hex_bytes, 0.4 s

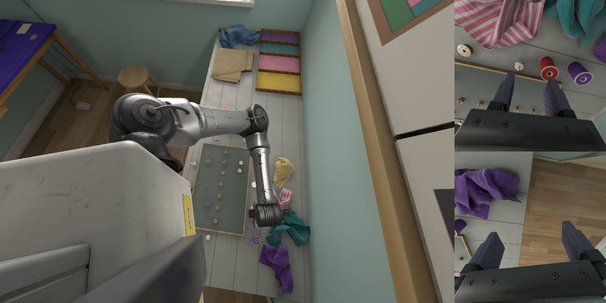R 194 666 -345, 0 100 0, 20 0 -98, 94. L 132 717 -11, 0 100 0, -6 0 -100, 48. Head 79 69. Camera 815, 0 93 36, 100 0 0

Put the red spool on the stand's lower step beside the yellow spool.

80080080080080080000081898D8DB80B7FD7FE7C2800800
